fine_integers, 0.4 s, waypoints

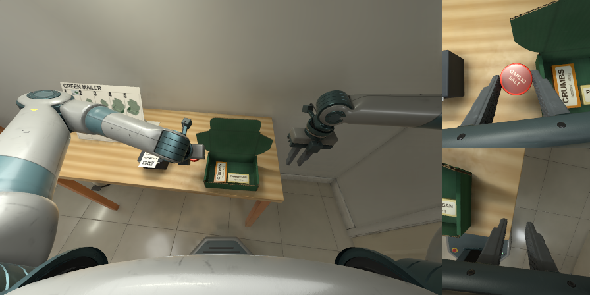R 446 -291 971, 0 0 -100, -8 -100 0, 32. L 492 117 951, 50 -2 -87, -4 -100 0, 54. Base. Head 0 52. Camera 131 -1 1470, 61 0 -79, 0 -100 0
44622,-29054,97141,31380,-1207,18,3218,49190,11668,95091,30268,-636,8093,5424,0,0,0,10,9068

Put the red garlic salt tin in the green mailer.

44563,-29085,97152,31381,-1208,33,3217,48334,-4975,92814,30117,-1227,8130,5001,6,3,-1,-6,9069
